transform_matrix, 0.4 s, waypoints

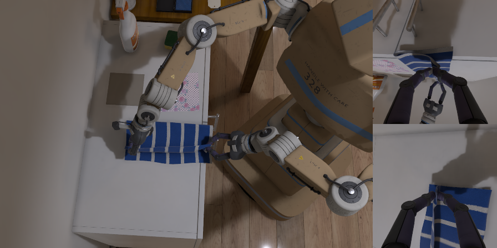R 634 -328 43, 42 -3 -91, -61 -75 -25, 0, tips 0 -6 147, 0 9 148. L 437 -154 43, 45 -56 -69, 72 69 -9, 0, tips 0 3 147, 0 -12 148. Camera 755 81 1331, -23 -26 -94, -75 67 0
right matrix: 0.676 -0.606 0.420 0.634 -0.656 -0.754 -0.031 -0.328 0.335 -0.254 -0.907 0.043; gripper: 0.000; thumb: 0.000 -0.006 0.147; index: 0.000 0.009 0.148
left matrix: -0.526 0.720 0.452 0.437 0.459 0.688 -0.561 -0.154 -0.716 -0.088 -0.693 0.043; gripper: 0.000; thumb: 0.000 0.003 0.147; index: 0.000 -0.012 0.148

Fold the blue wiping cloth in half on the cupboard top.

right matrix: 0.699 -0.644 0.312 0.609 -0.668 -0.743 -0.039 -0.356 0.257 -0.181 -0.949 0.093; thumb: 0.000 0.009 0.140; index: 0.000 -0.013 0.138
left matrix: -0.484 0.781 0.395 0.415 0.445 0.608 -0.657 -0.178 -0.753 -0.143 -0.642 0.092; thumb: 0.000 -0.010 0.140; index: 0.000 0.009 0.138
